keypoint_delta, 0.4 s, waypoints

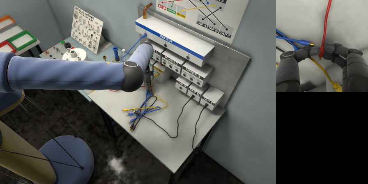R 4 1141 903, 8 100 1, -8 -1 100, 8, tips 0 -17 159, 15 13 160, -15 13 160. Base. Camera 1961, -5 80 60, 100 6 0

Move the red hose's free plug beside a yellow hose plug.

R471482446497500517505498501t500505497i500495498m500494498 B500500500
